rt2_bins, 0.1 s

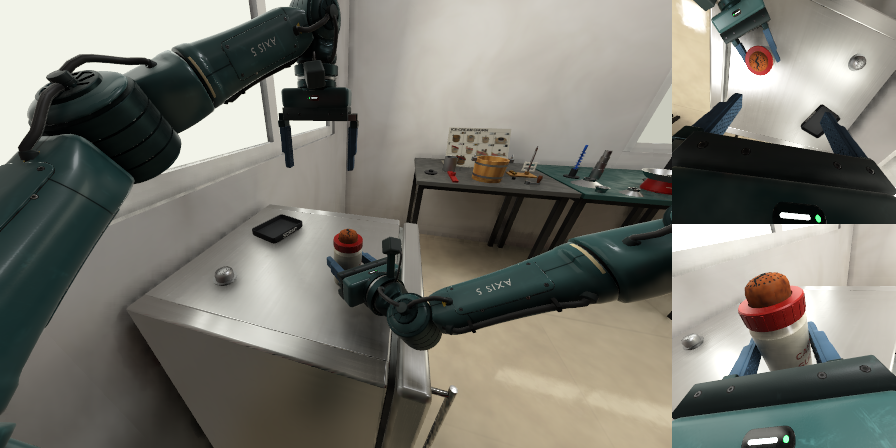R 516 72 907, 79 59 -14, 60 -80 0, 60. L 540 130 1110, 0 0 -100, 0 100 0, 110. Base. Camera 119 17 1209, 87 17 -47, 19 -98 0

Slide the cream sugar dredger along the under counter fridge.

0 128 128 127 128 128 128 140 128 128 128 128 128 128 0 128 128 128
